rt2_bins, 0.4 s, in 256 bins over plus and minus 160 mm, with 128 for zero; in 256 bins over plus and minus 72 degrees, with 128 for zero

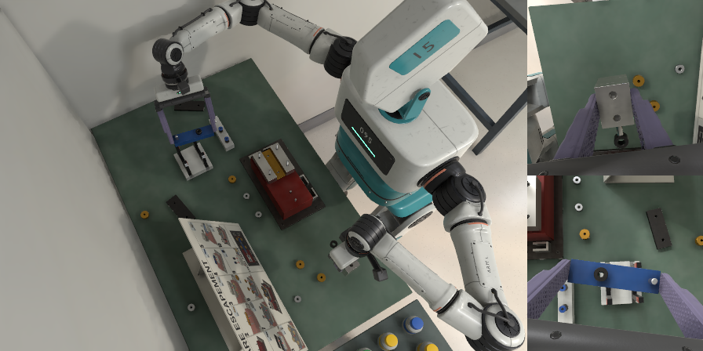R 499 -328 1012, 8 39 -92, 98 -20 0, 119. L 315 215 979, 0 -1 -100, 100 6 0, 40. Base. Camera 633 356 2118, -20 -37 -91, -87 50 -1

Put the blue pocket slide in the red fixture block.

0 117 142 129 128 128 143 37 128 128 128 128 128 128 255 128 128 128
